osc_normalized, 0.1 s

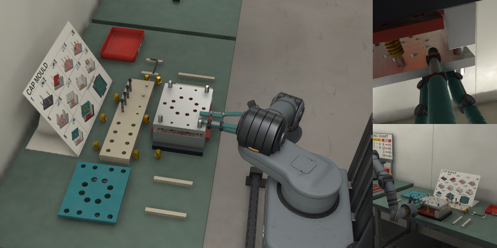R 369 -447 105, 100 0 1, 1 85 -52, 25. Base. Camera 276 813 1304, 8 -71 -70, -99 -15 4

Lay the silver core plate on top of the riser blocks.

[0.005, -0.003, -0.025, 0.000, 0.000, 0.000, 1.00, 0.000, 0.000, 0.000]
